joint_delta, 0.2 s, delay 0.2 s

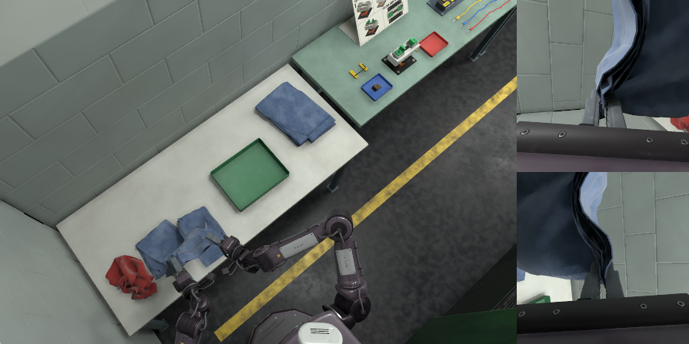R joints 128 25 -123 117 -33 -45 69, 603 8 556, 91 30 -29, 31 1 95, 7. L joints 53 56 -44 124 -40 -56 11, 614 167 556, 95 -10 -30, -30 0 -95, 8. Torso joints 934. Base. Camera 211 113 2206, 27 -24 -93, -64 -77 1

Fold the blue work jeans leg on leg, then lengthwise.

R585571528483454660488498 L656338551405116502732497 B500500500
